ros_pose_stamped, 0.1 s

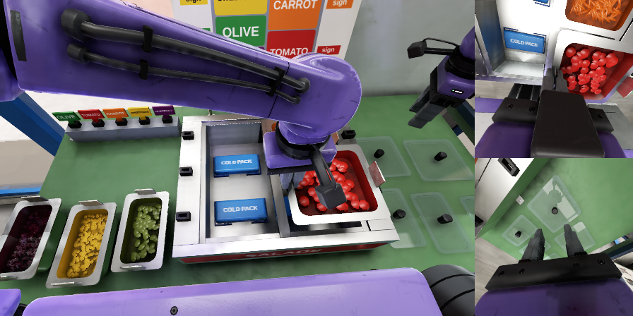R 448 -456 972, -1 0 -100, 87 -50 -1, 40. L 296 -116 987, 0 -8 -100, 0 -100 8, 7. Base. Head -4 58. Camera 119 -7 1358, 53 -4 -85, -7 -100 0
right_pose: {position: {x: 0.4483, y: -0.4565, z: 0.9718}, orientation: {x: -0.866, y: -0.501, z: 0.004, w: 0.001}}
right_gripper: {position: 0.0405}
left_pose: {position: {x: 0.2959, y: -0.1163, z: 0.9869}, orientation: {x: 0.999, y: 0.000, z: 0.002, w: 0.042}}
left_gripper: {position: 0.0072}
base: {forward: 0.0000, left: 0.0000, turn_left: 0.000}
head: {pan: -0.071, tilt: 1.012}

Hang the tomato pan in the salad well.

right_pose: {position: {x: 0.4484, y: -0.4555, z: 0.9721}, orientation: {x: -0.866, y: -0.501, z: 0.004, w: 0.001}}
left_pose: {position: {x: 0.2947, y: -0.1212, z: 0.9717}, orientation: {x: 0.998, y: 0.000, z: 0.002, w: 0.055}}
left_gripper: {position: 0.0003}
head: {pan: -0.071, tilt: 1.010}
